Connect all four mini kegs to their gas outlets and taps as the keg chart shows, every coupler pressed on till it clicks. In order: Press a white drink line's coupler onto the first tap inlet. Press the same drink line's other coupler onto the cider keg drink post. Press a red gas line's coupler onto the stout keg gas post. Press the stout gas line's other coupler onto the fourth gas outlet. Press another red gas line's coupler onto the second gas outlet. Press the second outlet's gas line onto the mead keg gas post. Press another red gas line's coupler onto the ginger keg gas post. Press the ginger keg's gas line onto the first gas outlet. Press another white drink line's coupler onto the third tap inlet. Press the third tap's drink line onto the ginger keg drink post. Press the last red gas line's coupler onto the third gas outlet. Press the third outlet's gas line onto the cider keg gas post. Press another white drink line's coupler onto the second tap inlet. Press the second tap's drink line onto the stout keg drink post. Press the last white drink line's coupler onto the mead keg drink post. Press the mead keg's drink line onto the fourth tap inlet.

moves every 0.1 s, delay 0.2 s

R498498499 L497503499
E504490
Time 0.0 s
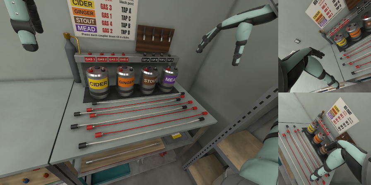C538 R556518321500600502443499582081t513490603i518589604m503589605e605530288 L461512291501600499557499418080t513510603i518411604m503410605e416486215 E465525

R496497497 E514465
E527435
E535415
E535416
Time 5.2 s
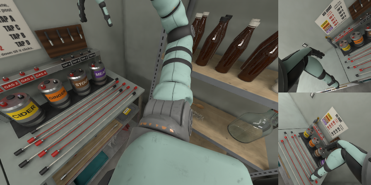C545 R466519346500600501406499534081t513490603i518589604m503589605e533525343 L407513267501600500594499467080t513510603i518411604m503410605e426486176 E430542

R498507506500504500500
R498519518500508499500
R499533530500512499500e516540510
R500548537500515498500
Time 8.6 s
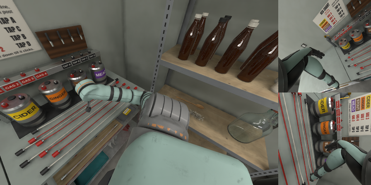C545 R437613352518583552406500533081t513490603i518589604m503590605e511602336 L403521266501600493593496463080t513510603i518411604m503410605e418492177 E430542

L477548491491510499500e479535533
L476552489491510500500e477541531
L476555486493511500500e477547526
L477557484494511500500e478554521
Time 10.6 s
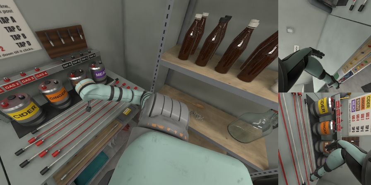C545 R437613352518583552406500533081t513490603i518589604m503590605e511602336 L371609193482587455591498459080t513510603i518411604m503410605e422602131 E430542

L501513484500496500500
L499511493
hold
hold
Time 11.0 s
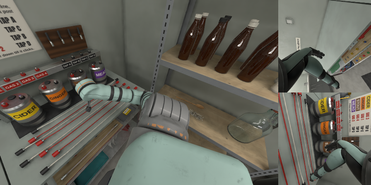C545 R437613352518583552406500533081t513490603i518589604m503590605e511602336 L373612182483584448594499467080t513510603i518411604m503410605e428604126 E430542

L498508501
hold
Re518500500
Re513514488
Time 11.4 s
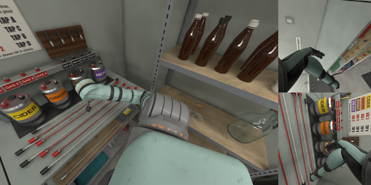C545 R437613352518583552406500533081t513490603i518589604m503590605e511602336 L373612182483584449594499467080t513510603i518411604m503410605e428604126 E430542

R498502498e509524478
Re506525473
Re503522473
R498501498e500519473 L497507500502499499500
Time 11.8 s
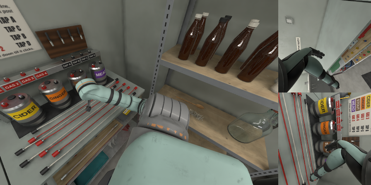C545 R437613352518584551406500533081t513490603i518589604m503590605e507613324 L373612182483584449594499467080t513510603i518411604m503410605e428604126 E430542

Re498517474
Re502510484
R498502498 L497508500
hold
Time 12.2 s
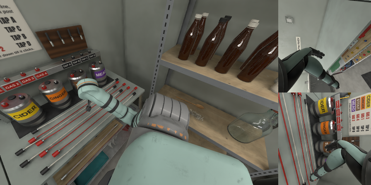C545 R437613353518584551406500534081t513490603i518589604m503590605e500622310 L373612182484584448595499468080t513510603i518411604m503410605e428604127 E430542

hold
hold
hold
E513502
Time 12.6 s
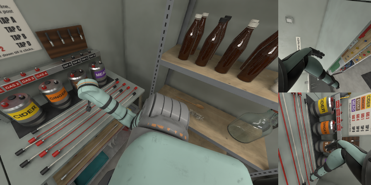C545 R437613353518584552406500534081t513490603i518589604m503590605e500622310 L373612182484584448595499468080t513510603i518411604m503410605e427604127 E430542

E538504
E571506
E603509
E628511
E643512
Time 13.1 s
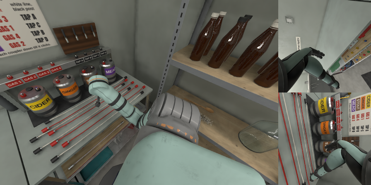C546 R462612362528584547414500551081t513490603i518589604m503590605e516621308 L366612207474584453587499450080t513510603i518411604m503410605e409603143 E441543

E646512
E639512
E620510
E592508
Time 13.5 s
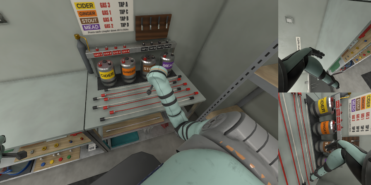C550 R546610360550584522459500591081t513490603i518589604m503590605e559620284 L378610288451584476542499409080t513510603i518411604m503410605e376602210 E477546

E557505
hold
hold
hold
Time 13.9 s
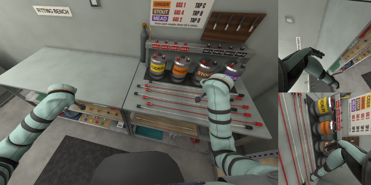C552 R592610332555584502497500600081t513490603i518589604m503590605e575619258 L409610329446584496505499400080t513510603i518411604m503410605e378601258 E499548

hold
hold
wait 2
B503496497
B509487489
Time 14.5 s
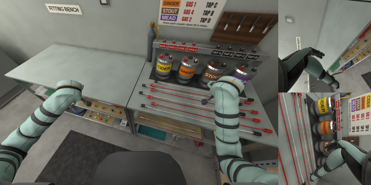C552 R594610331555584501499500600081t513490603i518589604m503590605e576619256 L411610331446584497503499400080t513510603i518411604m503410605e379601261 E500548

L500507504 B515476479
B521464471
R501503501500500500500 L501505502499500499500 B526456464
L499504500 B529450459
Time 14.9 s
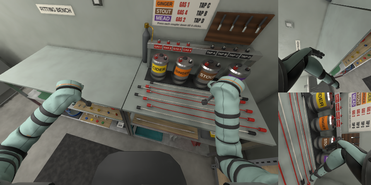C552 R594610330555583501499500600081t513490603i518589604m503590605e577619255 L412610331447585498502499400080t513510603i518411604m503410605e380601259 E500548

L496505499 B530447457
B531447457
B531449458
L497508500 B529453462
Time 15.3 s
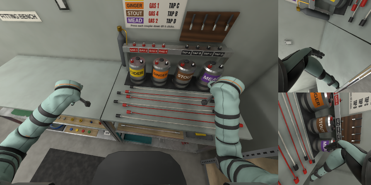C552 R593610329555584501499500600081t513490603i518589604m503590605e574619254 L410609330445583497503498400080t513510603i518411604m503410605e377601258 E500548

L499509501 B524460467
L499508500501500496500 B519469474
L498500493 B513480484
L499494485501499502500 B506490492
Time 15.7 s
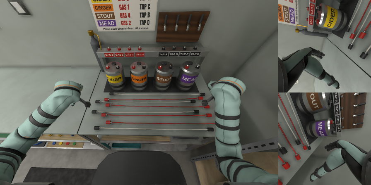C554 R595610325555583500499501600081t513490603i518589604m503590605e579618245 L413611326448585496502497400080t513510603i518411604m503410605e382601250 E500548

L500494486
R498498493 L499496493501500501500
hold
L496504504
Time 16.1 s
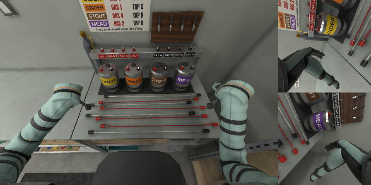C553 R597609324555584501499499600081t513490603i518589604m503590605e579619246 L414608324445584498503499400080t513510603i518411604m503410605e384603253 E500548

hold
hold
L500500497
hold
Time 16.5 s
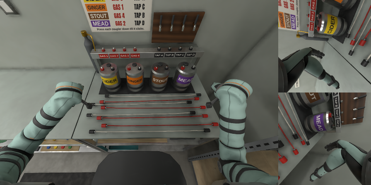C553 R598609324555583500499500600081t513490603i518589604m503590605e581618245 L416609325446584497503498400080t513510603i518411604m503410605e387603253 E500548

R496498497
R498499498 L498501499500500500500
R499503499e507499504 L499504500e522512517
R499509499e500508506 L499511500e531527513
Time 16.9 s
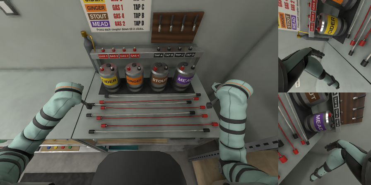C553 R598609324555583501499500600081t513490603i518589604m503590605e581619246 L416608325445584497502498400080t513510603i518411604m503410605e387604254 E500548

R498516499e496517509 L498519499e539540511
R497522499e496522508 L497525498e540545510
R497527499e497524506 L497529499500500500500e539543510
R497525499e498523507 L498527499e536539511
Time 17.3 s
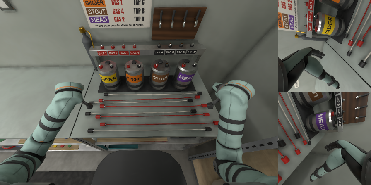C554 R598610322555584501499500600081t513490603i518589604m503590605e576620244 L416609322445584497502498400080t513510603i518411604m503410605e397612249 E500548

R497520499e499521510 L498523499500500500500e534534514
R498518499e501520511 L498521498e532531515
R498520498499500500500e501521510 L498521498e531530515
R498519498e500521511 L498521499e531530516
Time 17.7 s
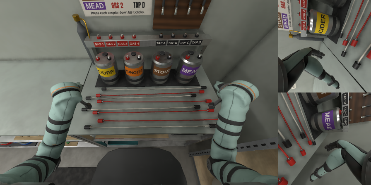C557 R598609317555584501499500600081t513490603i518589604m503590605e571621240 L416608317446584497502498400080t513510603i518411604m503410605e408618243 E500548

R498519499e499522511 L498521499e533529516
R498518499e498522511 L498520499e535529515
R498517499e496522513 L498519499e538527516
R498512499501500499500e494521517 L499514498e541525519
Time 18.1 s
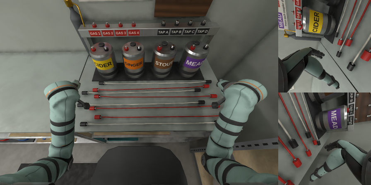C559 R598607311555584500499501600081t513490603i518589604m503590605e567621238 L416606312445584497502498400080t513510603i518411604m503410605e419621238 E500548

R498505498e494515518 L499507498e541517520
L498502499501500500500e529506515
hold
R497499498
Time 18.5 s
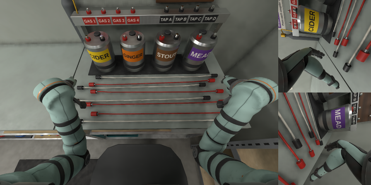C561 R599603307555584501499500600081t513490603i518589604m503590605e560620239 L416601307446584498502498400080t513510603i518411604m503410605e434621236 E500548

hold
R498500500500500500500
R497502503t500505501i500495501m500494500 L498504502t500495501i500505501m500506500
R495505507500500501500t500511501i500489501m500489500e520498500 L497506505t500489501i500511501m500511500
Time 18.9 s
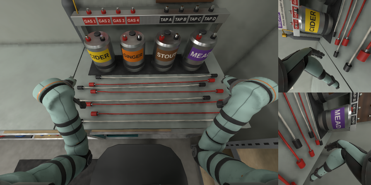C561 R599603307555583501499500600081t513490603i518589604m503590605e560620240 L416602308445584498502499400080t513510603i518411604m503410605e434621237 E500548

R491508512t500511501i500488501m500488500e529496500 L495510510500500498500t500489501i500512501m500512500
R488510518500500502500t500512500i500489500m500488500e529494503 L493513516500500497500t500488500i500511500m500512500e485495515
R485513524500500503500t500511500i500489500m500488500 L492516521500500496500t500489500i500511500m500512500e473493518
R482516529500499504500t500512500i500489500m500488500 L490519525500500496500t500489500i500511500m500512500e470491519
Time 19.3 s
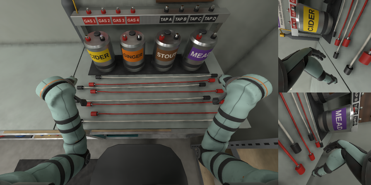C561 R596606313553585500500500600062t513502605i518576606m504577605e566620240 L415605313447585497503499400062t513498605i518424606m503423605e429621238 E500548

R482516530500499504500t500505500i500498500m500499500 L490519525500500496500t500496500i500502500m500501500
R486514527t501517498i500491499m500495499 L491517522500500496500t501483498i500509499m500505499
R489511520501500502500t500502500i500496500m500496500 L494513517501500497500t500497500i500504500m500504500
R492508511501499502500t500502500i500497500m500498500 L497509510501501498500t500499500i500502500m500502500
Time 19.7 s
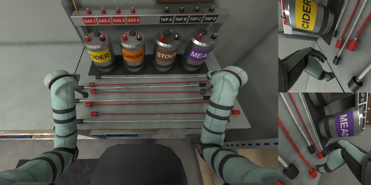C561 R589613326549587500500501600042t513514604i518567605m504568605e566618245 L412613323451587496503497400042t513487605i518433606m504432605e419618241 E500548

R494504505t499497500m500498500 L498506504t499503500i500499500m500502500
Rm500499500 Lm500501500
Rt500499500 L498502499500500499500
R498500499500500500500
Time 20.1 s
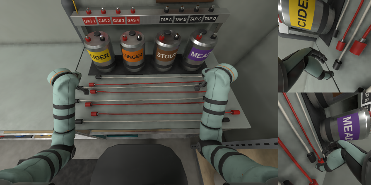C561 R587615330548588501499500600036t513516604i518564605m504564605e566618246 L411615327452588497502498400036t513485604i518436605m504436605e417618242 E500548

hold
hold
hold
L498503498
hold
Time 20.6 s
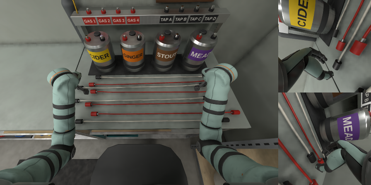C561 R587615330548588500499500600037t513515604i518564605m504564605e566617246 L411615327453588497502498400036t512485604i518436605m504436605e417618242 E500548

hold
hold
Re522494503
Re538490502
Re546486502
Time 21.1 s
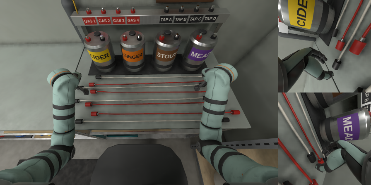C561 R587615330548588500499500600037t513515604i518564605m504564605e568617246 L411616327453588497502498400036t512485604i518436605m504436605e417618241 E500548

Re548482502
Re548478503
R497500498e542478504
hold
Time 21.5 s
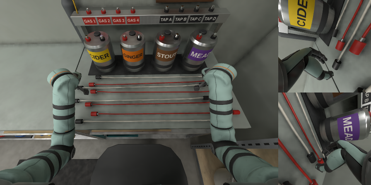C561 R587615330548588501499500600037t513515604i518564605m504564605e585612245 L411616327453588497502498400036t512485604i518436605m504436605e416618241 E500548

hold
hold
R497502498 L499504499
R497506498 L500507499
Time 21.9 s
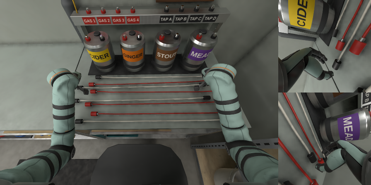C561 R587615329548588500499500600037t513515604i518564605m504564605e589609245 L411615327453588497502498400036t512485604i518436605m504436605e416618241 E500548

R496510497500499500500 L500511499501499499500
R495513497500498500500 L501515499
R495515497 L501516499
R496514498 L500514500500499500500
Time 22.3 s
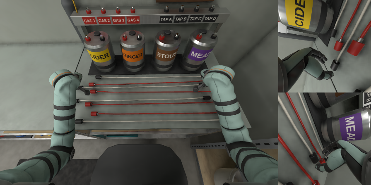C561 R587618329548588501499500600037t513515604i518564605m504564605e590610243 L411619327453588497503498400036t512485604i518436605m504436605e416618239 E500548

R497510498500499500500 L500511500
R498507499 L500508499
L499504498501500499500
hold
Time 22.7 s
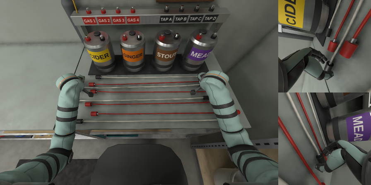C561 R586623329548588502497500600037t513515604i518564605m504564605e591610241 L412624327453588497504498400036t512485604i518436605m504436605e415618237 E500548

hold
hold
hold
R498502498t500505500i501496500m500495500 Lt500496500i500505500m500505500
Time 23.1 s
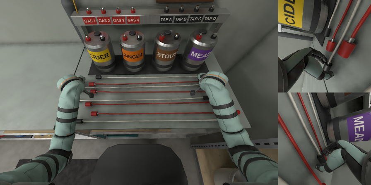C561 R586624329548588502497499600037t513515604i517563605m504564605e591610241 L412624327454589497504499400036t512485604i518436605m504436605e415619237 E500548

hold
R498502498t500503500i500497500m500499500 Lt500499500i500501500m499500500
Rt501515497i500490498m500496499 Lt501490498i500505499m500502499
Rt500502500i500498500m500499500 Lt500499500i500501500m500501500
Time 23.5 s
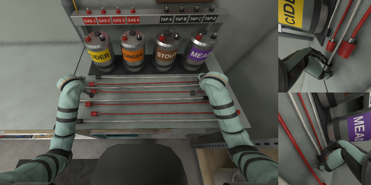C561 R586624329548588502497499600030t513518604i518561605m504560605e591610240 L412624327454589497504499400029t513482604i518440605m504440605e415619237 E500548

Rt501511497i500492498m500495499 Lt500495500i500504500m500503500
Rt499495501i500502501m500501501 Lt501488497i500509498m500506499
Rt499494501i500503500 Lt500502500i500499500m500500501
Rt499493502i500503501 Lt500505501m500499500
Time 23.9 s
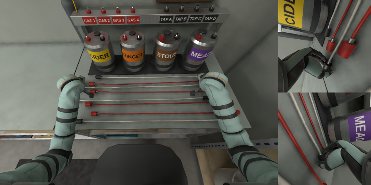C561 R586624329548588502497500600020t513525603i518556605m504557605e591610240 L412624327454589497504499400023t513478604i518443605m503441605e415619237 E500548

Rt500497501 Li500497501m500498501
R497499498t501500500 Lm500499500
R497499496i500499500e508493504
hold
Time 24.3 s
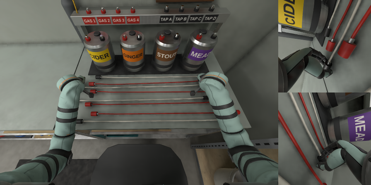C561 R586624329548588502497500600029t512518605i518560606m504559606e591610240 L412624327454589497504499400026t513480604i518441605m503441605e415619237 E500548

Rt500501500
L499502499
hold
Li500500499
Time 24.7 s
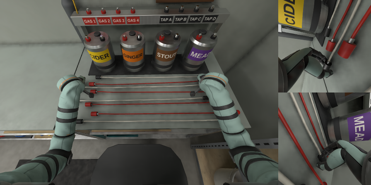C561 R586624328548588502497500600027t513520605i518559606m504559606e592610240 L412624327454589497504499400027t513481604i518441606m503441605e415619237 E500548

Lt500499500
hold
Rt500501500i500498500m500499500 Lm500501500
R498500499t500506500i500494500m500494500 Lt500495500i500503501m500505500
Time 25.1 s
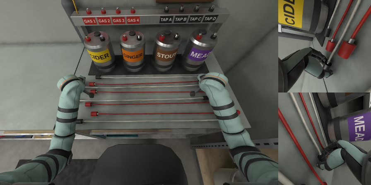C561 R586624328548588502497500600027t513520605i518559606m504559606e592610240 L412624327454589497504499400026t513480604i518441605m503441605e415619237 E500548

R498500501i500494500
Rt500505500i500493500m500494500 Lt500495500i500504500m500505500
Rt500503499i500497499m500499499 Lt500501500i500506500m500501500
R498500499t501519494i499488496m500495497 Lt500501500i500506500
